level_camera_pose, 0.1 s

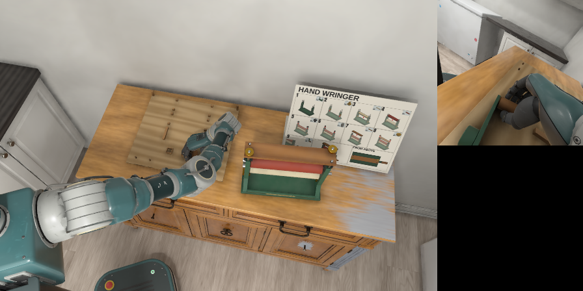R -120 1229 613, -18 95 -27, -98 -18 3, 24, tips 16 27 125, 21 66 125, 4 65 125, -12 63 122, -28 65 109. Base. Camera 1256, -2 88 48, 100 2 0
R470807403482595473402482503024t500500500i500500500m500500500r500500500l500500500 B500500500

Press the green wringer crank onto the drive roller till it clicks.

R470807403482595473402482503022t499500500i500499500m500501500r500498499l501497500
